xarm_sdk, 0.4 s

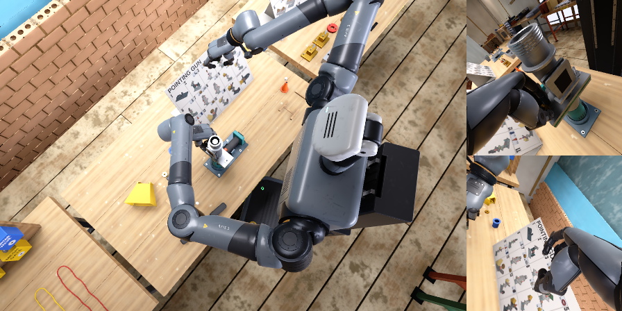R 470 -370 334, 0 0 -100, 94 34 1, 16, tips 17 24 108, 26 68 109, 6 44 75, -13 40 66. L 446 -95 182, -7 6 -100, 73 68 0, 11, tips 20 -33 123, 25 -58 124, 6 -62 124, -14 -43 56. Base. Camera 229 252 1302, 8 -28 -96, -96 -28 0
right.set_servo_cartesian([469.7, -370.0, 334.5, 179.7, -0.1, 109.7])
right.set_gripper_position(139)
right.move_thumb(17.2, 23.6, 108.0)
right.move_index(25.9, 68.0, 109.1)
right.move_middle(5.6, 43.6, 74.7)
right.move_ring(-13.1, 40.4, 66.4)
left.set_servo_cartesian([446.1, -95.3, 181.7, -179.8, -5.3, 132.9])
left.set_gripper_position(94)
left.move_thumb(19.8, -33.1, 122.5)
left.move_index(24.5, -58.0, 123.7)
left.move_middle(5.6, -62.3, 124.0)
left.move_ring(-13.6, -43.0, 56.2)
base.move(0.0, 0.0, 0.0)

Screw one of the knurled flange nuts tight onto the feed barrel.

right.set_servo_cartesian([469.8, -370.4, 334.1, 179.7, -0.1, 109.7])
right.set_gripper_position(138)
right.move_thumb(17.2, 23.3, 108.1)
right.move_index(26.1, 67.7, 109.3)
right.move_middle(5.6, 43.6, 74.8)
right.move_ring(-13.3, 40.0, 65.9)
left.set_servo_cartesian([446.4, -96.7, 182.5, -179.9, -5.2, 132.5])
left.set_gripper_position(136)
left.move_thumb(19.9, -30.3, 122.6)
left.move_index(24.6, -60.8, 124.0)
left.move_middle(5.6, -65.1, 123.9)
left.move_ring(-13.5, -43.1, 56.1)
